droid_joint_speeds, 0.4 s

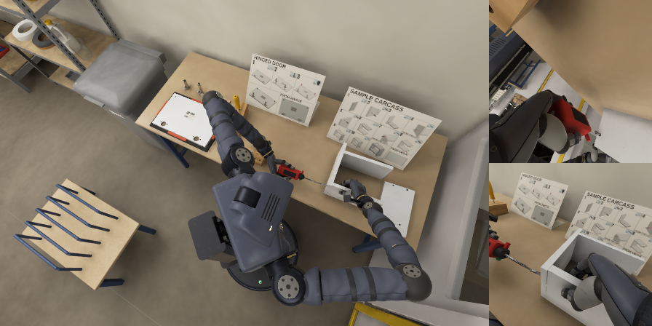R joints 102 23 -133 99 -27 6 153, 477 30 112, -28 32 -91, 64 77 7, 9, tips 17 33 124, 21 58 125, 3 56 125, -13 54 121, -28 53 109. L joints 57 91 -115 124 -2 30 -88, 302 212 97, 70 -72 0, 55 53 64, 35, tips 15 -22 124, 23 -72 125, 5 -73 125, -12 -65 121, -28 -67 109. Torso joints 720. Base. Camera 39 -175 1282, 5 41 -91, 92 -37 -11

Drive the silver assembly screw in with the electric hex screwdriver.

[0.02, 0.03, -0.02, 0.06, 0.00, -0.03, -0.01, 1.00, 0.000, 0.000, 0.000, 0.000, 0.000, 0.000, 0.000, 0.000, 0.000, 0.000, 0.000, 0.000, 0.002, -0.004, -0.002, 0.00, 0.00, 0.00, 0.01, 0.00, 0.00, -0.01, 0.79, 0.000, 0.000, 0.000, 0.000, 0.000, 0.000, 0.000, 0.000, 0.000, 0.000, 0.000, 0.000, 0.000, 0.000, 0.000, 0.000, 0.000, 0.000, 0.000]
